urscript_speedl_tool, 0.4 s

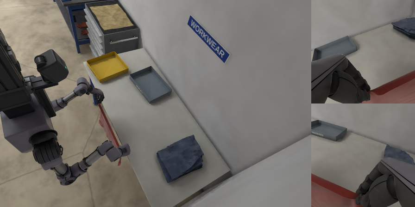R -37 1366 530, -24 93 26, 87 9 49, 0, tips 14 37 125, 21 50 125, 5 51 126, -11 47 122, -28 49 110. L -254 1364 921, 10 93 -34, -87 -9 -48, 0, tips 14 -39 125, 21 -52 126, 5 -57 125, -11 -47 122, -28 -48 109. Base. Camera 2415, 13 81 57, 99 -16 0

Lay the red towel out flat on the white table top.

speedl(in_tool([-0.046, 0.023, 0.109, 0.13, -0.07, 0.05]), a=5) # right
rq_move(255) # right
set_thumb([0.000, 0.000, 0.000]) # right
set_index([0.000, 0.000, 0.000]) # right
set_middle([0.000, 0.000, 0.000]) # right
set_ring([0.000, 0.000, 0.000]) # right
set_little([0.000, 0.000, 0.000]) # right
speedl(in_tool([-0.035, -0.024, 0.117, -0.13, -0.06, -0.05]), a=5) # left
rq_move(254) # left
set_thumb([0.000, 0.000, 0.000]) # left
set_index([0.000, 0.000, 0.000]) # left
set_middle([0.000, 0.000, 0.000]) # left
set_ring([0.000, 0.000, 0.000]) # left
set_little([0.000, 0.000, 0.000]) # left
set_base([0.000, 0.000, 0.000])
